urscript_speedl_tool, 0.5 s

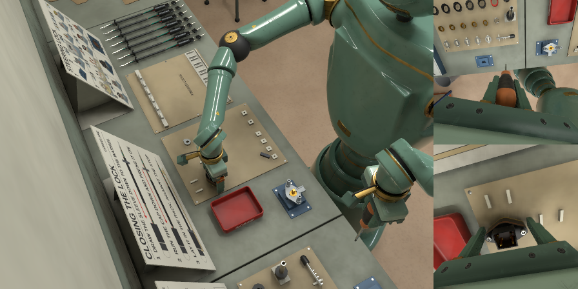R -64 1101 637, -1 100 0, -45 0 89, 86. L 295 838 381, 0 100 0, -12 0 99, 29. Base. Camera 1919, -4 82 57, 100 5 0

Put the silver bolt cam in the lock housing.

speedl(in_tool([0.007, 0.063, -0.123, 0.00, 0.00, -0.19]), a=5) # right
rq_move(55) # right
speedl(in_tool([0.000, 0.000, 0.000, 0.00, 0.00, 0.00]), a=5) # left
rq_move(255) # left
set_base([0.000, 0.000, 0.000])
